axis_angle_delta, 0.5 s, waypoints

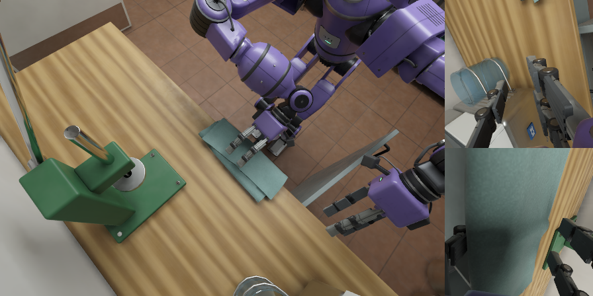R 605 82 907, 79 -6 -62, 61 -5 79, 104. L 625 376 1081, 58 -8 -81, -80 12 -58, 36. Camera 855 180 1605, -29 -21 -93, -71 70 7

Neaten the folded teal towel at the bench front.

right position: -0.5 0.0 4.3; rotation: -0.14 -0.19 -0.97 0.1
left position: 0.0 0.0 0.0
